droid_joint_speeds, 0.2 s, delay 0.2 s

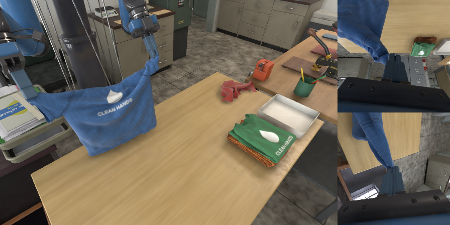R joints 19 -8 140 14 -99 67, 443 -286 343, 58 5 -81, 80 16 58, 3. L joints -24 -6 140 -14 -102 10, 437 115 342, 56 2 -83, 10 99 8, 3. Torso joints 836. Base. Camera 998 -245 650, -59 45 -66, 60 80 0

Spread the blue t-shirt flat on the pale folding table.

[-0.05, 0.06, 0.00, 0.00, 0.04, 0.16, 0.96, 0.05, -0.01, 0.07, -0.02, 0.08, 0.65, 1.00, 0.000, 0.000, 0.000, 0.00]
